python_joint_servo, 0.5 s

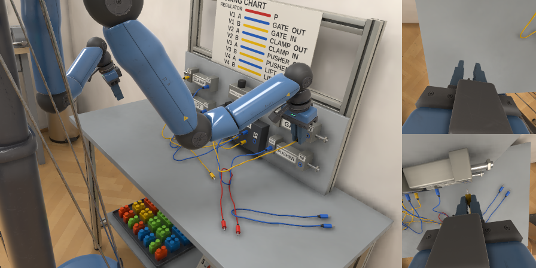R joints 18 25 95 6 -101 -16, 612 -364 210, 34 0 -94, 0 -100 0, 12. L joints 38 -8 122 15 -100 -45, 386 380 128, 34 -7 -94, -19 -98 0, 25. Torso joints 763. Base. Camera -245 -858 702, 59 65 -48, 77 -64 8
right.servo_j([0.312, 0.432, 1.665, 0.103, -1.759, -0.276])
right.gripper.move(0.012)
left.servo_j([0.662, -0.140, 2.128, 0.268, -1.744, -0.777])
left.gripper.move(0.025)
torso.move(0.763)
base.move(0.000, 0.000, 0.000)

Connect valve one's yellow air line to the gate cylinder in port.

right.servo_j([0.309, 0.447, 1.643, 0.102, -1.752, -0.275])
right.gripper.move(0.000)
